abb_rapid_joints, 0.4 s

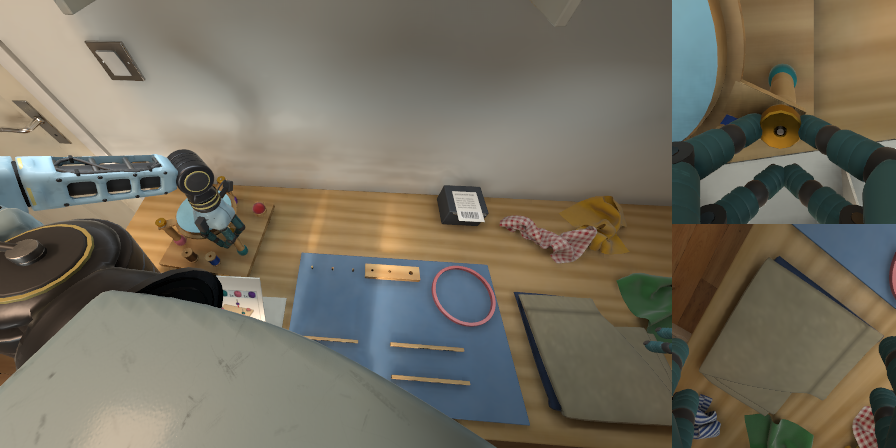R joints 57 95 -61 113 91 -85 -41, 377 -441 282, 0 0 -100, 50 87 1, 112, tips 19 -66 131, 19 66 131, -19 66 131, -19 -66 131. L joints 79 105 -112 122 77 -65 124, 262 435 140, -8 -2 -100, 25 -97 0, 15, tips 18 13 131, 19 -18 131, -19 -5 130, -19 6 131. Torso joints 806. Base. Head 29 57. Camera 112 32 713, 47 26 -84, 48 -88 0
T_ROB_R: MoveAbsJ [56.9,94.7,-60.5,112.8,91.1,-85.5,-41.4], vmax, fine, tool0;
T_ROB_R: g_MoveTo 111.7;
T_ROB_R: Set_thumb [18.6,-65.9,131.1];
T_ROB_R: Set_index [18.6,65.7,131.2];
T_ROB_R: Set_middle [-18.6,65.7,131.2];
T_ROB_R: Set_ring [-18.6,-65.7,131.2];
T_ROB_L: MoveAbsJ [79.0,104.9,-111.9,121.9,77.1,-65.0,123.9], vmax, fine, tool0;
T_ROB_L: g_MoveTo 15.2;
T_ROB_L: Set_thumb [18.1,13.4,130.6];
T_ROB_L: Set_index [18.6,-17.9,130.6];
T_ROB_L: Set_middle [-18.6,-5.3,130.3];
T_ROB_L: Set_ring [-18.6,5.5,131.0];
Set_torso [806.3];
Set_base [0.0,0.0,0.0];
Set_head [28.6,57.3];

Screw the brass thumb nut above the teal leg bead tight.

T_ROB_R: MoveAbsJ [56.9,94.6,-60.5,112.8,91.1,-85.6,-41.4], vmax, fine, tool0;
T_ROB_L: MoveAbsJ [78.9,104.5,-112.1,121.4,77.3,-64.9,123.9], vmax, fine, tool0;
T_ROB_L: g_MoveTo 39.5;
T_ROB_L: Set_thumb [18.1,24.8,131.0];
T_ROB_L: Set_index [18.6,-30.1,131.1];
T_ROB_L: Set_middle [-18.6,-24.3,131.2];
T_ROB_L: Set_ring [-18.6,24.4,130.9];
Set_base [0.0,-0.1,0.0];
Set_head [28.6,57.2];
